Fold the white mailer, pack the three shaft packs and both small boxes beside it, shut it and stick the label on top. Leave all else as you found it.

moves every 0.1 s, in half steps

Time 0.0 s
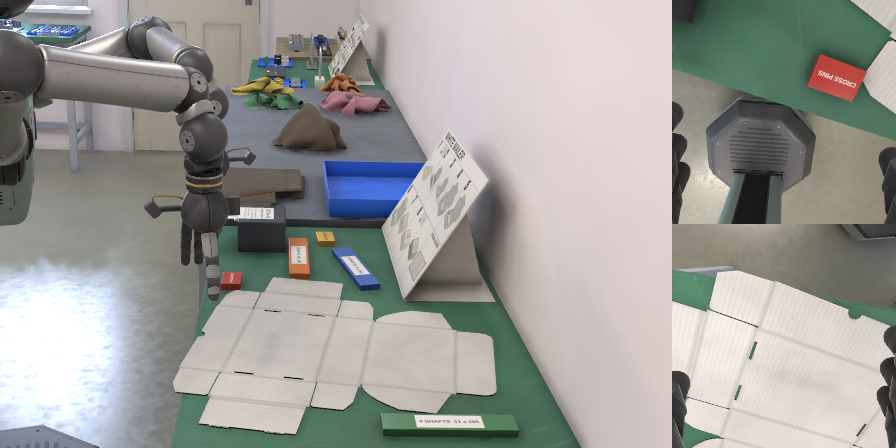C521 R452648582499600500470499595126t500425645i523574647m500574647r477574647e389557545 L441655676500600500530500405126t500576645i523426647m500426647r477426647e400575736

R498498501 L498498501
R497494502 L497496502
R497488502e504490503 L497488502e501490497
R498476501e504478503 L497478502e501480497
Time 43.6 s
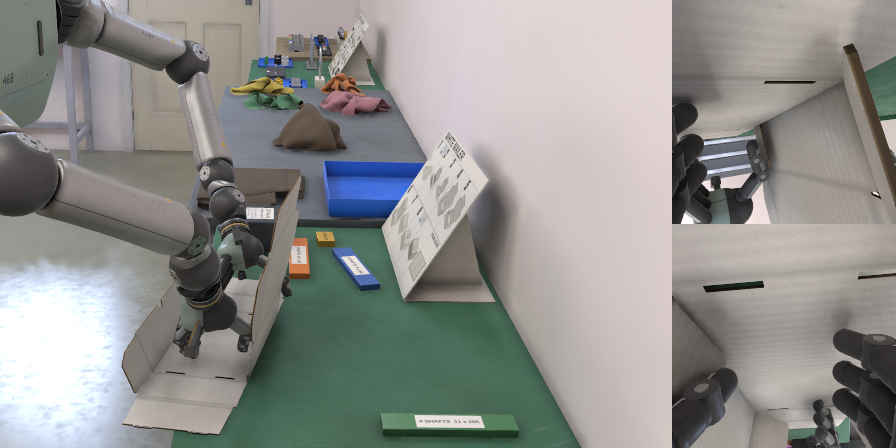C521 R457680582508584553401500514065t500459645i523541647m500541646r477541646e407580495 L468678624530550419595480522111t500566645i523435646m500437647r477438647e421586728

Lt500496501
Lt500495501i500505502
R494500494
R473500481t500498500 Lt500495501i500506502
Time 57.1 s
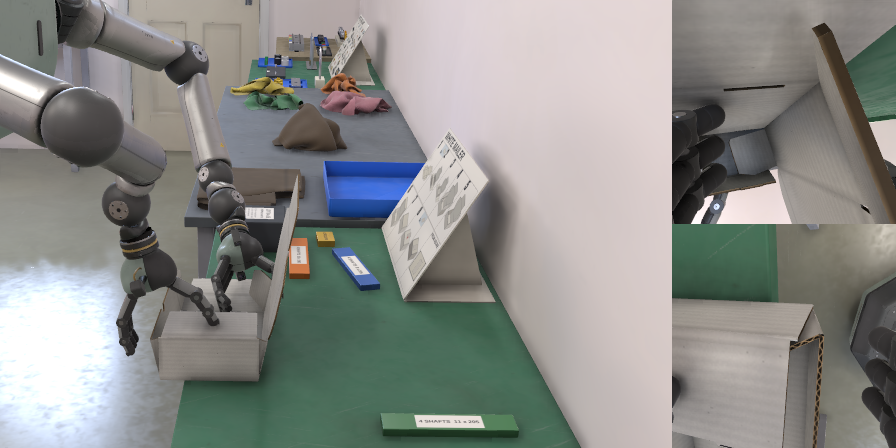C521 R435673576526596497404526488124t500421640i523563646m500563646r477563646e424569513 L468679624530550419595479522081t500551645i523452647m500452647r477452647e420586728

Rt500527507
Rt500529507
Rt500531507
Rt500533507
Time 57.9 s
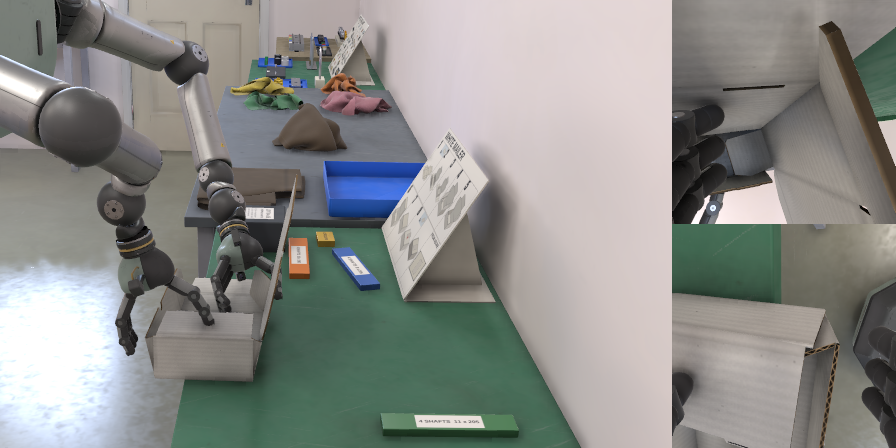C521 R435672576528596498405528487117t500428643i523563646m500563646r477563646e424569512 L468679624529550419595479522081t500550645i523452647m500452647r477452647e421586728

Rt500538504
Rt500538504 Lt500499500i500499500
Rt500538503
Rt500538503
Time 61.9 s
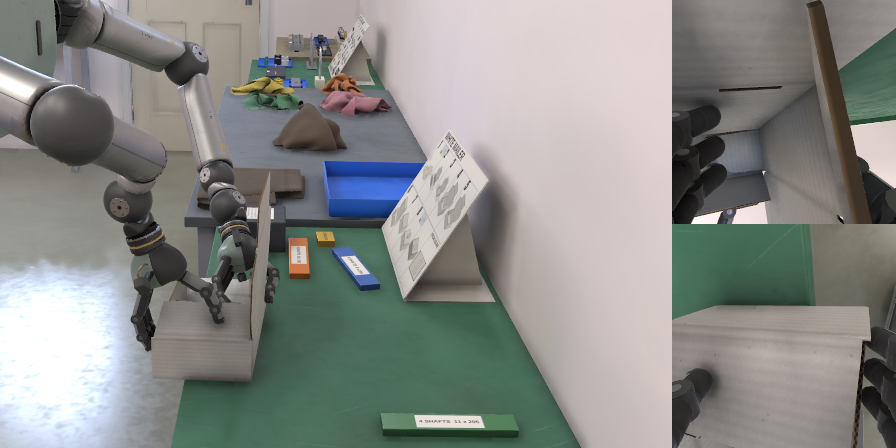C521 R443669575536593499407536500103t500441646i523562647m500562647r477562647e422568509 L468679624529550419595480522060t500529645i523450645m500452647r477452647e421587727

Rm500499500 Lt500492498
Rt500501500i500498500m500498500r500498500
Ri500497500m500497500r500497500
hold
Rt500499500i500498500m500498500r500498500
Rm500499500r500499500
Rt500498499i500499500
hold
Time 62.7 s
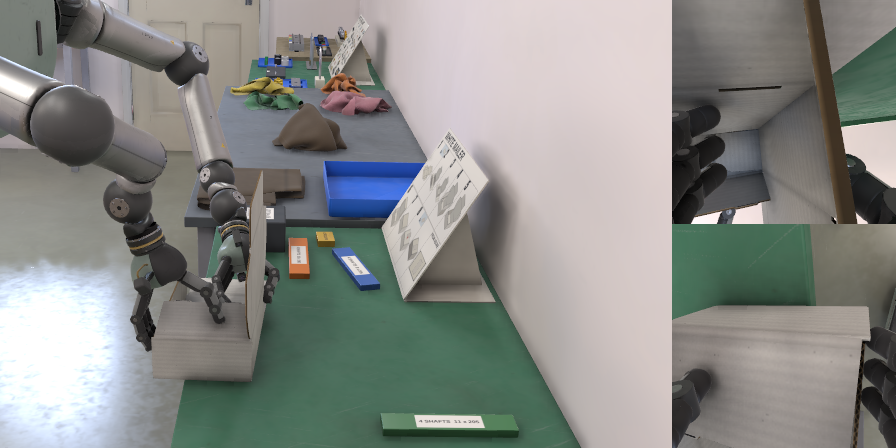C521 R443669575536593499407536500104t500440646i523561646m500562647r477562647e422568509 L468679624529550419595480522058t500528644i523450645m500452647r477452647e421587727

R503504501500500509500t500498499m500499500r500499500
R506514503501500527500t500498500
R504520503501496534500
R495520498498488529500
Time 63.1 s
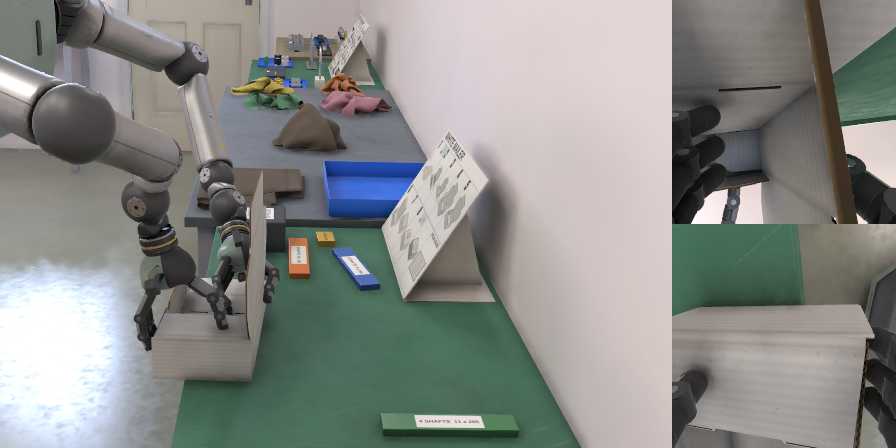C521 R444671576522597499403522499106t500437645i523561646m500561647r477561647e423567510 L468679624529550419595480522058t500528644i523450645m500452647r477452647e421587727

R481520495495480516500t500499500i500502500m500501500r500501500
R467518491494474501500t500500501m500502500r500502500
R463516491494472494500t500503501
R468510493496478493500
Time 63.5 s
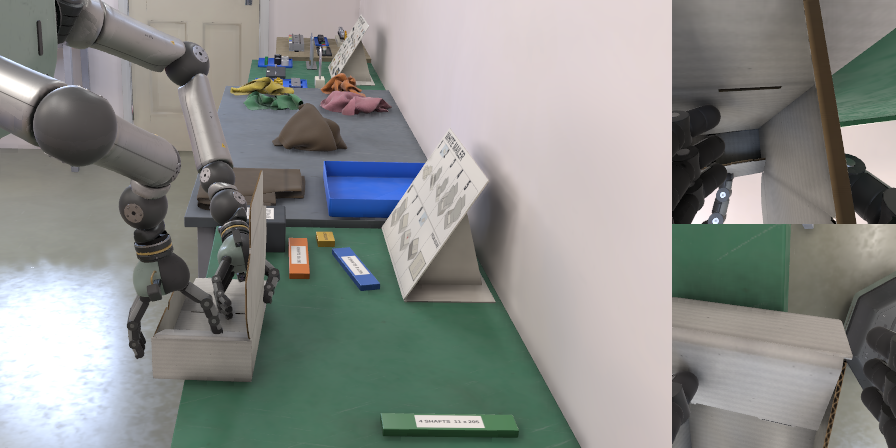C521 R439674575521598499404520481114t500431644i523562646m500562647r477562647e422568510 L468679624529550418595480522058t500528644i523450645m500452647r477452647e421587727

R478506494498488497500t500506501
Rt500507501
Rt500507502
Rt500507502
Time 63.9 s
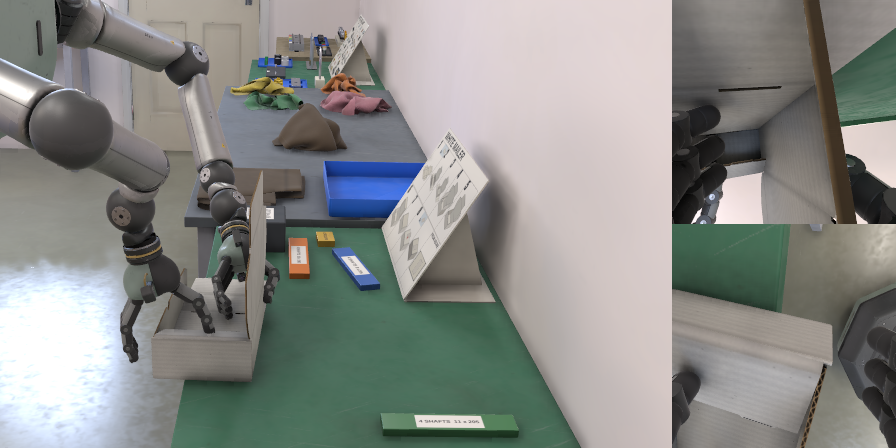C521 R437674574523597500405522476112t500433644i523563646m500563647r477563647e422569509 L468679624529550419595480522058t500528644i523450645m500452647r477452647e421587727

Rt500507502
Rt500507502
R497504490496488497500t500506501i500496500m500497500r500497500e502492499
R500508479489462488500t500508500i500493500m500493500r500493500
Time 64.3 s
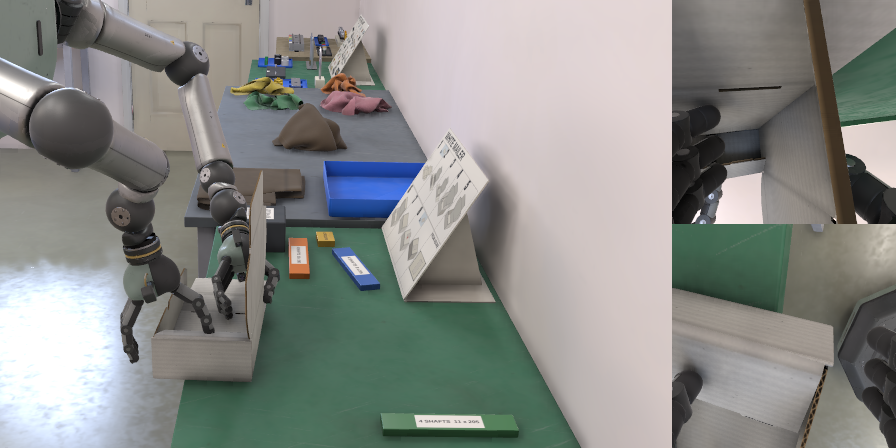C521 R437675574524597500407523473111t500434645i523562646m500562647r477562647e422568509 L468679624529550419595480522058t500528644i523450645m500452647r477452647e421587727

R508510473483442482500t500511500i500490500m500490500r500490500
R516508471481432479500t500512500i500489500m500489500r500489500
R524506473479428475500t500511500i500488500m500488500r500489500e470496455
R527502478476428474500t500510501i500488500m500488500r500488500e465500451
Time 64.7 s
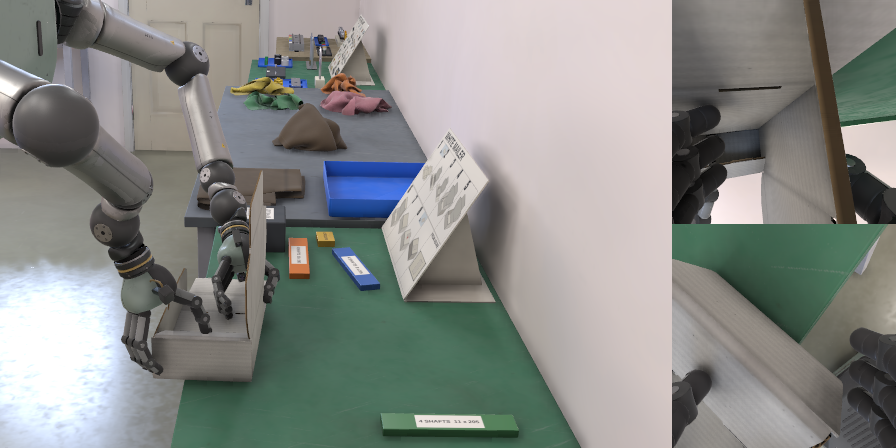C521 R441676569540592502435530430091t500442644i523550646m500550646r477551647e418567502 L468679624529550419595480522058t500528644i523450645m500452647r477452647e421587727

R526498485476434474500t500496501i500488500m500488500r500488500e469498460
R527496492478442478500i500488500m500488500r500488500e470502467
R530496497479448479500i500488500m500488500r500488500e471508468
R529496502480452481500t500499500i500494500m500493500r500493500e470516471
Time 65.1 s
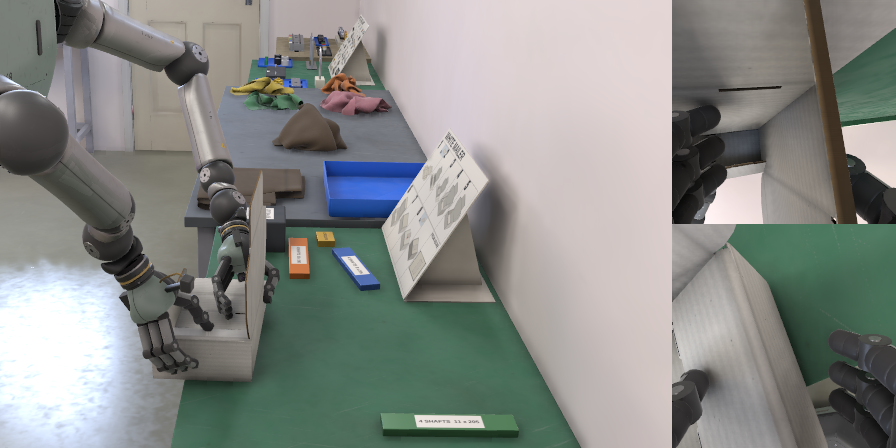C521 R448675567553584509477525406081t500438645i523536646m500537647r477537647e411567495 L468679624529550419595480522058t500528644i523450645m500452647r477452647e421586727

R524494505483458482500t500513500i500501500m500501500r500501500e476516481
R517498506489474488500t500518500i500499500m500499500r500499500e488512491
R514500508493488492500t500518500i500498500m500498500r500498500e497512499
R510504510t500514500i500496500m500496500r500496500e500516504
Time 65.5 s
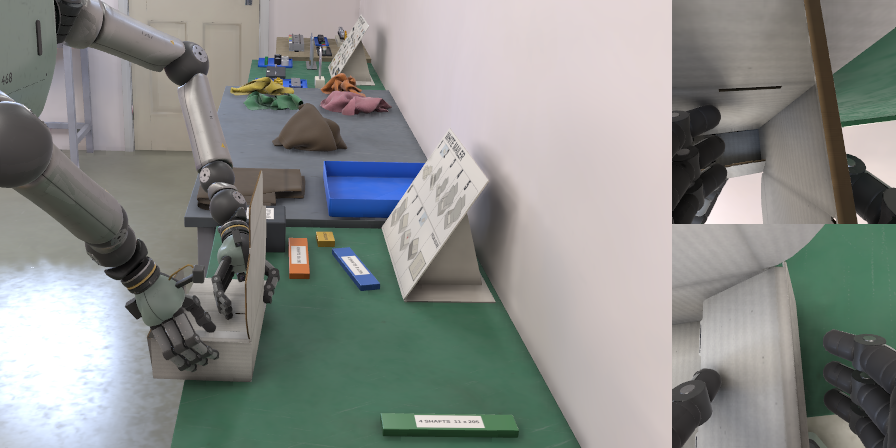C521 R452674569559580513499517401067t500449645i523534646m500534647r477534647e408570492 L468679624529550419595480522058t500528644i523450645m500452647r477452647e421587727

R509508511495500498500t500512499i500495499m500495499r500495499e508520514
R510510510488500500500t500510499i500494499m500495499r500495499
R510510510484500500500t500505500i500496500m500496500
R510512506482500501500t500504500i500496500m500496500r500496500
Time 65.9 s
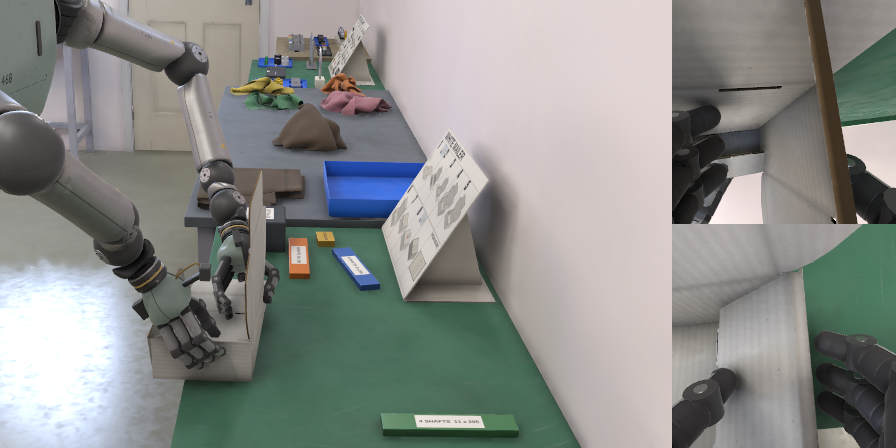C521 R455676571559580508500509400052t500459644i523528646m500529646r477529646e411574497 L468679624529550419595480522058t500528644i523450645m500452647r477452647e421587727

R509510504485502502500t500504500i500496500m500496500r500496500
R505506502488502500500t500504500i500496500m500496500r500496500
R501504502491500500500t500504500i500496500m500496500r500496500
Rt500505500i500496500m500496500
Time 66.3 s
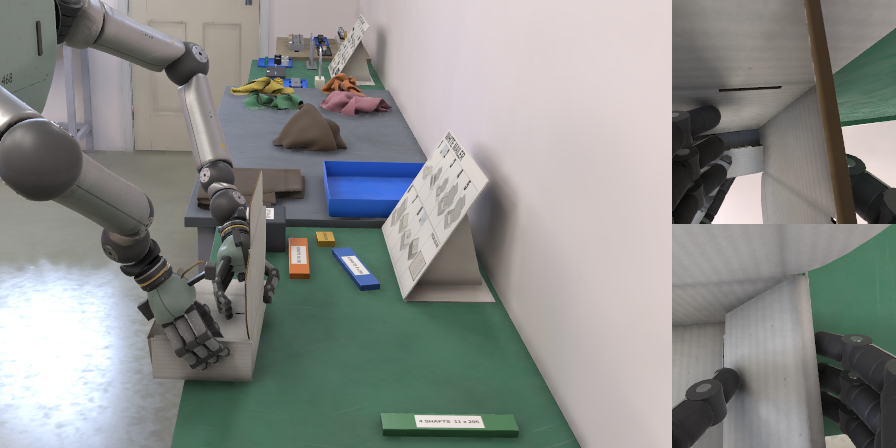C521 R456677572559581500500500400048t500461644i523526646m500526646r477526646e414577501 L468679624529550419595480522058t500528644i523450645m500452647r477452647e421587727

Rt500506500i500495500m500496500r500496500
Rt500508499i500494499m500495499
R501500502t500509499i500494499m500495499r500495499
R501500502t500509499i500493499m500494499r500494499
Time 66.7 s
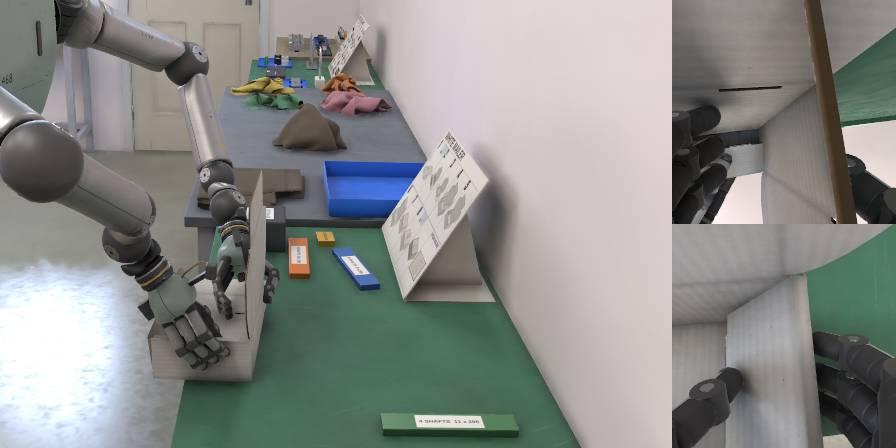C521 R456677571558581499500499400043t500464644i523525646m500524646r477524646e414578502 L468679624529550419595480522058t500528644i523450645m500452647r477452647e421587727

Rt500509499i500492499m500493499r500493499
Rt500509499i500491499m500492499r500493499
Rt500507499i500493499m500493499
Rt500503500i500495499m500495500r500496500
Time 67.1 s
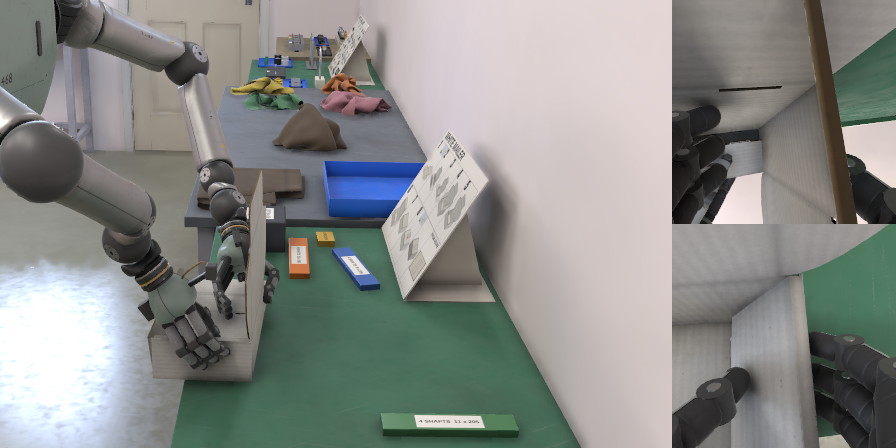C521 R456677571558581499500499400036t500468644i523522647m500522646r477522646e414577502 L468679624529550419595480522058t500528644i523450645m500452647r477452647e421587727

Rt500499500i500496499m500497500r500498500
Ri500495499m500496499r500497500
R499502503t500508498i500491497m500492497r500493498
R500506500t500513497i500489497m500490497r500491497
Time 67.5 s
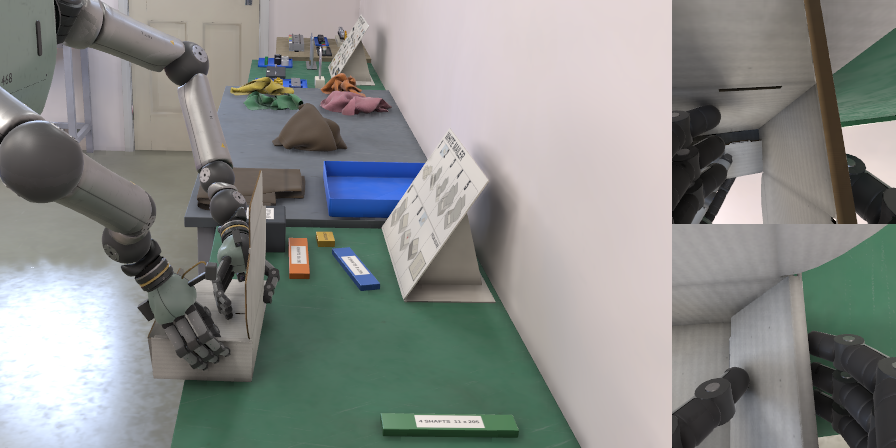C521 R456677571558581499499499400036t500467644i523522646m500521646r477521646e414577501 L468679624529550419595480522058t500528644i523450645m500452647r477452647e421587727

R501508497502500499500t500516496i500488497m500489497r500489497
R499508498t500515497i500488498m500489498r500490498
R499508498503498501500t500513497i500488497m500489497r500489498
R497508499t500511497i500487497m500488497r500489498
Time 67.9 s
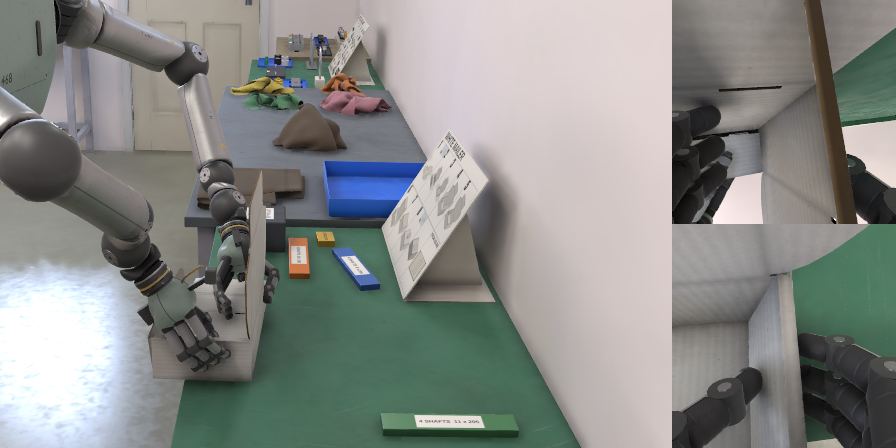C521 R456678569559581499499500400019t500478642i523515645m500515645r477515645e414577501 L468679624529550419595480522058t500528644i523450645m500452647r477452647e421587727

R496508497t500511497i500487496m500488497r500488497
R497508499504500500500t500512496i500487496m500488497r500489497
R497506502510500501500t500512496r500490497
R497504502517498502500t500513495i500489497m500490497r500490497
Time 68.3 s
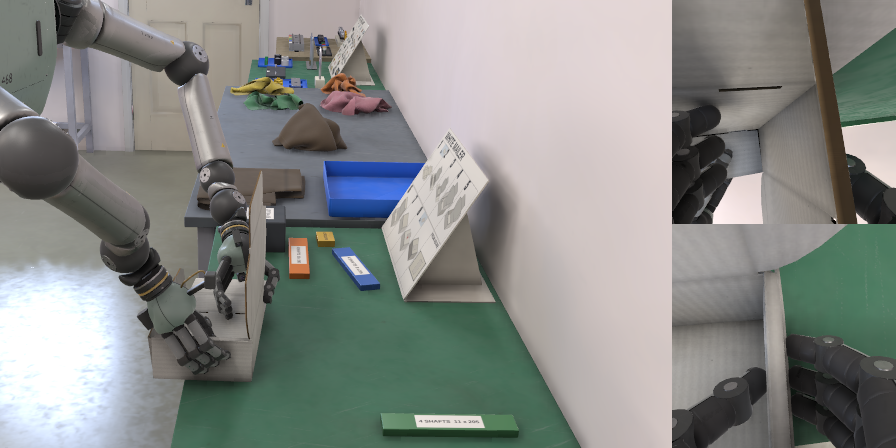C521 R456679568559581501499502400010t500481642i523508644m500509644r477509644e413575499 L468679624529550419595480522058t500528644i523450645m500452647r477452647e421587727

R497504502523498501500t500514495r500490497
R497502502525498500500t500515494m500490497r500489496e473498472
R496502505523498501500t500516493e462510464
R496502505523498501500t500517493r500488495
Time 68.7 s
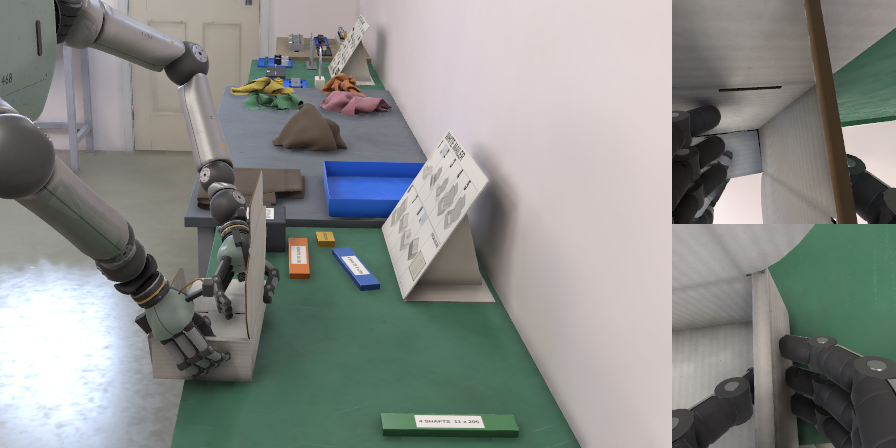C521 R456679567559580514499518402005t500484642i523504644m500506644r477508644e407574492 L468679624529550419595480522058t500528644i523450645m500452647r477452647e421586727

R497500506525498500500t500516494i500492498m500490497r500486495
R497498506525498500500i500493498
R497498506525500500500t500516493i500494498r500485494
R497498506527500499500t500517492i500495498r500484494
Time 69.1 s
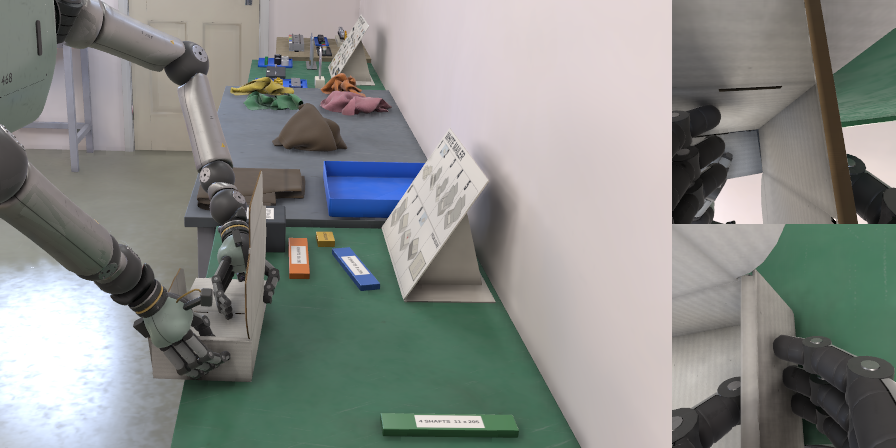C521 R456679567559577526500533405005t500483643i523502644m500506645r477510645e401574487 L468679624529550419595480522058t500528644i523450645m500452647r477452647e421586727

R497498506527500499500e469514481
R498498508525500500500i500498499r500482493e461522480
R498496508521500500500
Rt500520490i500501500r500480492
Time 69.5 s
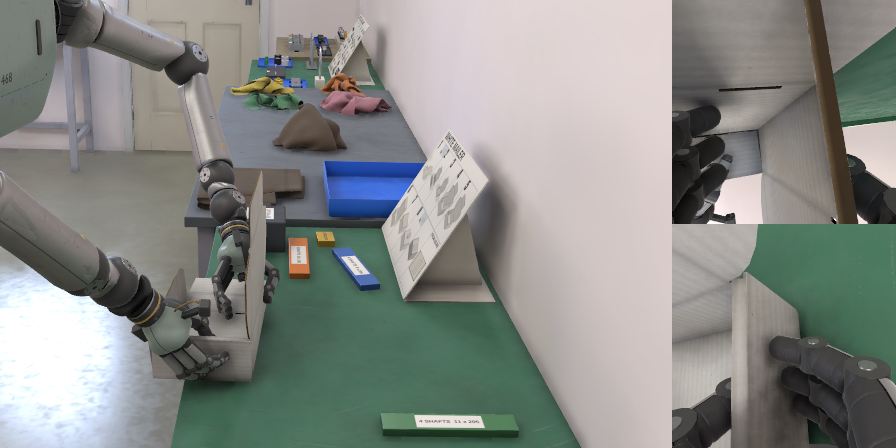C521 R456679566558573536500545410007t500481644i523500643m500506645r477512646e395577484 L468679624529550419595480522058t500528644i523450645m500452647r477452647e421586727

Rt500520491i500496498m500492497r500481493
hold
hold
R498496513503502498500
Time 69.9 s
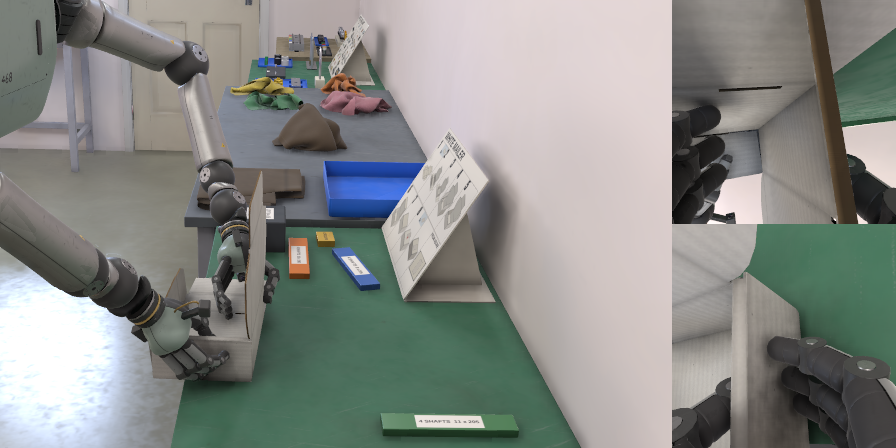C521 R456679566558573536500544410007t500481644i523499642m500506645r477512646e395577484 L468679624529550419595480522058t500528644i523450645m500452647r477452647e421586727

R498498513495502498500t500520490i500498499r500480492
R498498513484500500500
R499498514475500500500
R499500514469500499500t500518491i500495498r500482492
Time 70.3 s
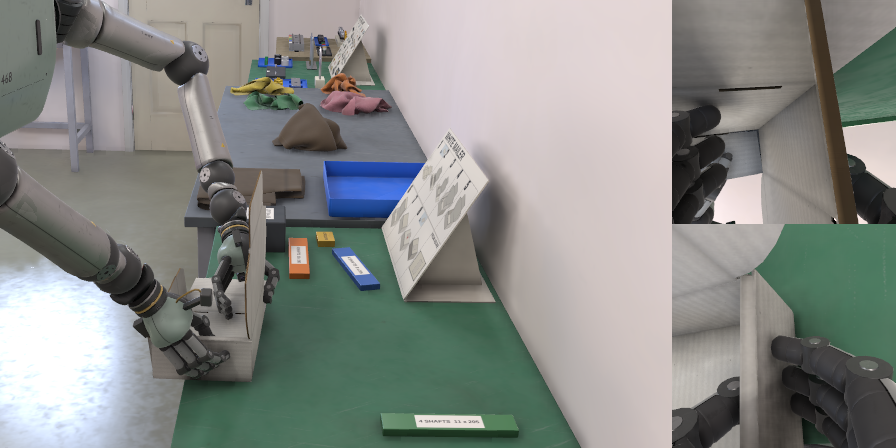C521 R456679567559578522500528404005t500483643i523501643m500506645r477509646e399577487 L468679624529550419595480522058t500528644i523450645m500452647r477452647e421586727

R498500513468500500500
R498502513466500501500t500517492i500492496r500484493
R498506513466500501500
R497510511470500501500t500516493i500489494r500487494
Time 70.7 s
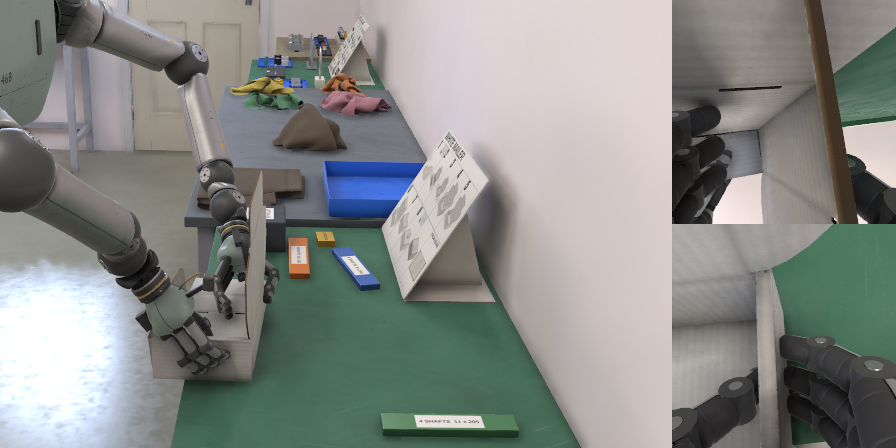C521 R456679567560580502499503400004t500484642i523505644m500506645r477506645e408578495 L468679624529550419595480522058t500528644i523450645m500452647r477452647e421586727

R499514510476500502500
R498516508483498503500t500514494i500485493m500491496r500489495
R498518508489498504500t500516493i500490497r500491496
hold
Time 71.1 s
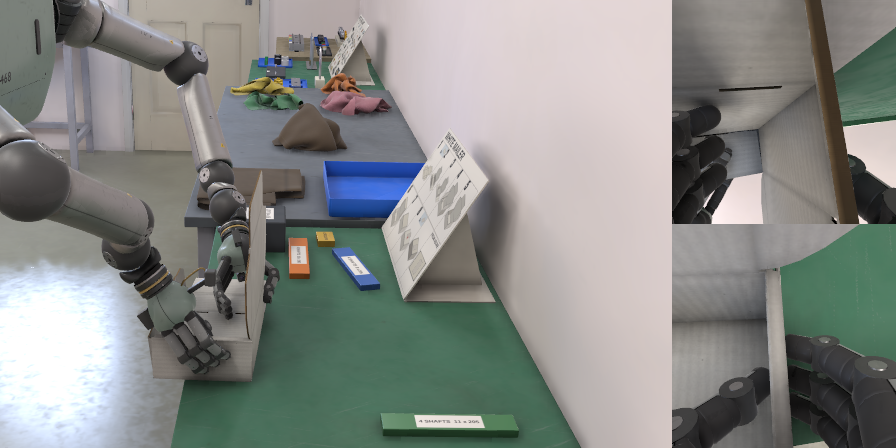C521 R456680568560580492499491400003t500485641i523507645m500506645r477506645e410584500 L468679624529550419595479522058t500528644i523450645m500452647r477452647e421586727

R497518506
hold
hold
L494516506t500504501
L494514506t500501500i500500501
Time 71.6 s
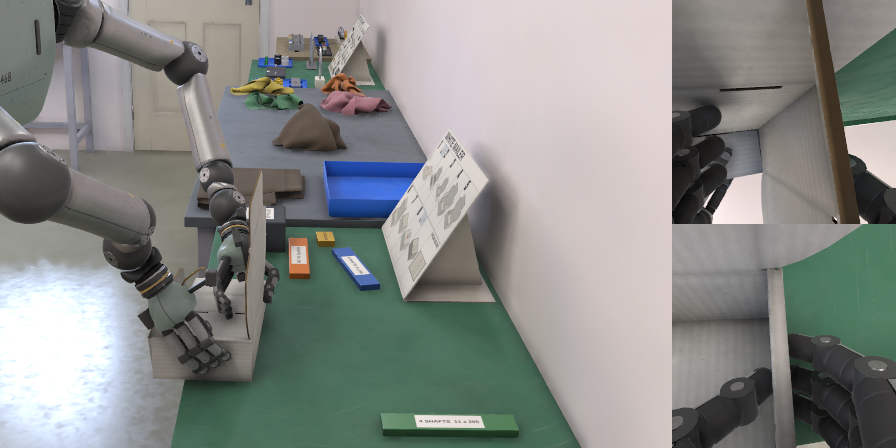C521 R456680568560580492499491400003t500486641i523508646m500507645r477506645e411584501 L468679624529550419595480522060t500529645i523451645m500452647r477452647e421586727

L495508507i500499500
L497500511m500499500r500499500
L497494515t500499499i500497499m500498500r500498500
L496486518t500500499i500497500m500497500r500497500
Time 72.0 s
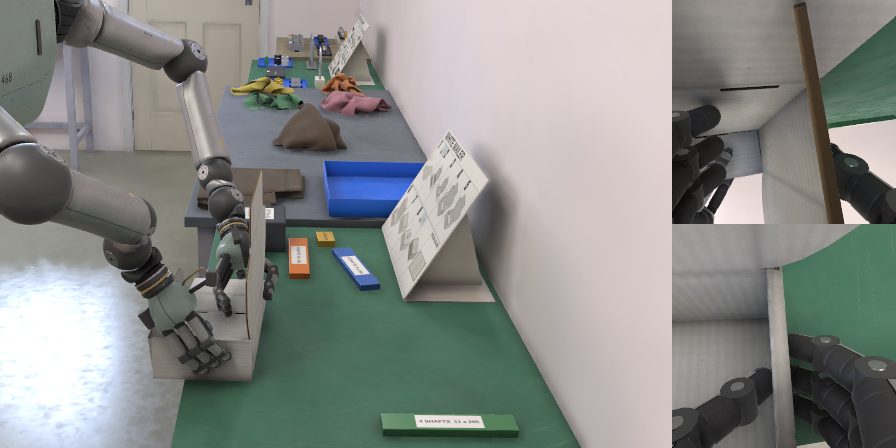C521 R456680568559580492499491400003t500486641i523508646m500507645r477506645e410584501 L468678626530551419595478522061t500530644i523450645m500451647r477451647e420586728

L492482534499494503500t500501500i500498500m500498500r500498500
L488480552498488505500t500501500i500499500m500499500r500499500
L484480566499486507500i500501500m500502500r500502500
R496514500 L485482571505488509500t500501500i500503500
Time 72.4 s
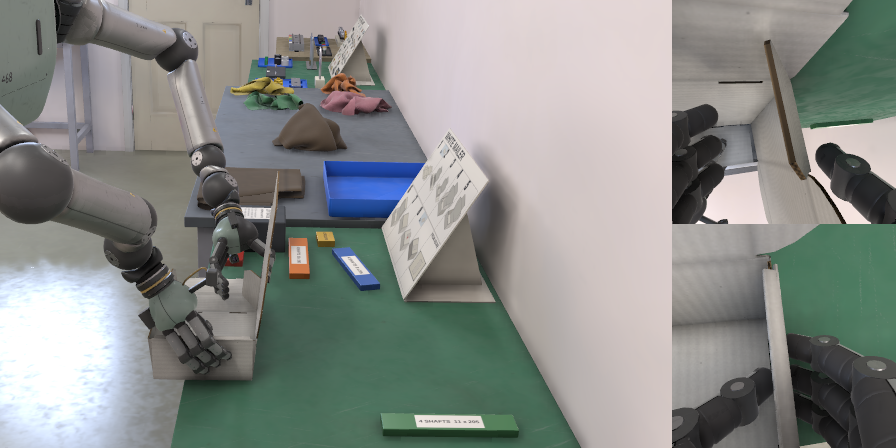C521 R456680568559580492499491400003t500486641i523507646m500507646r477507645e411584501 L465674638535552422594482530063t500531644i523449645m500450647r477451647e414581736

L491492562519498514500t500505501i500504501m500503500r500503500
L499500547534512520500t500509501i500505501
L507510528550528527500t500511501i500505501m500503500r500502500e557446475
L509518516559536531500i500505501r500503500e591450442
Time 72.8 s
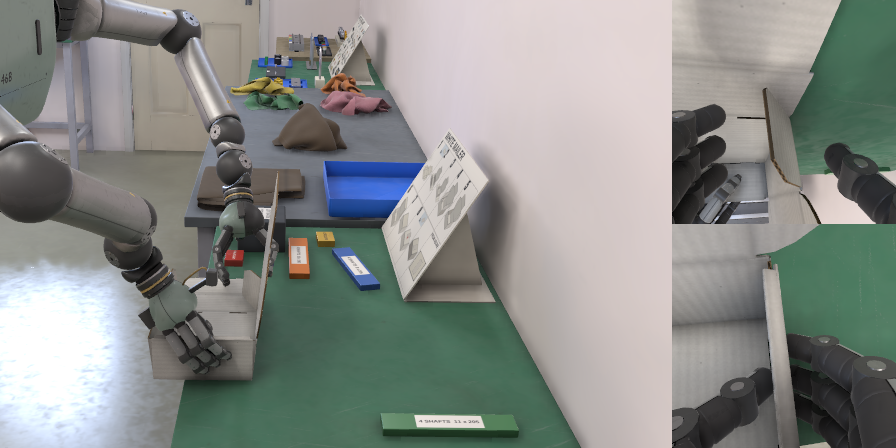C521 R456680568559580492499491400003t500486641i523507646m500507646r477507645e411584501 L465675647516576437599491514068t500539645i523454646m500453647r477453647e416571738

L497516504548532524500t500505500m500503500
L475514491528522517500i500504500m500503499r500503499
L453512478509510509500i500503500m500503500r500503500
L444508465497504504500m500503500r500503500
